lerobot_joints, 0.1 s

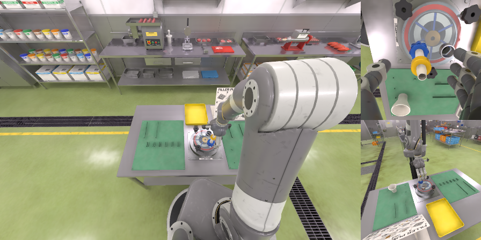R joints -40 21 -22 128 7 35 -28, 462 148 202, 6 2 -100, 90 43 6, 114, tips 0 -69 176, 30 67 178, 0 68 178, -30 67 178. Torso joints 906. Base. Camera 8 188 911, 55 25 -80, 41 -91 0
{"j1.pos": -40.2, "j2.pos": 20.7, "j3.pos": -22.3, "j4.pos": 127.9, "j5.pos": 7.0, "j6.pos": 35.0, "j7.pos": -28.4, "grip.pos": 75, "thumb_x.pos": 0.0, "thumb_y.pos": -69.4, "thumb_z.pos": 175.9, "index_x.pos": 30.3, "index_y.pos": 67.2, "index_z.pos": 178.1, "middle_x.pos": 0.0, "middle_y.pos": 67.6, "middle_z.pos": 178.1, "ring_x.pos": -30.3, "ring_y.pos": 67.5, "ring_z.pos": 178.0, "t1.pos": 905.9, "forward.pos": 0.0, "left.pos": 0.0, "turn_left.pos": 0.0}

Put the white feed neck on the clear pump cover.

{"j1.pos": -39.1, "j2.pos": 20.7, "j3.pos": -22.4, "j4.pos": 127.5, "j5.pos": 6.7, "j6.pos": 35.8, "j7.pos": -29.7, "grip.pos": 76, "thumb_x.pos": 0.0, "thumb_y.pos": -70.9, "thumb_z.pos": 176.0, "index_x.pos": 30.3, "index_y.pos": 67.7, "index_z.pos": 178.0, "middle_x.pos": 0.0, "middle_y.pos": 67.6, "middle_z.pos": 177.9, "ring_x.pos": -30.3, "ring_y.pos": 68.0, "ring_z.pos": 178.0, "t1.pos": 905.9, "forward.pos": 0.0, "left.pos": 0.0, "turn_left.pos": 0.0}
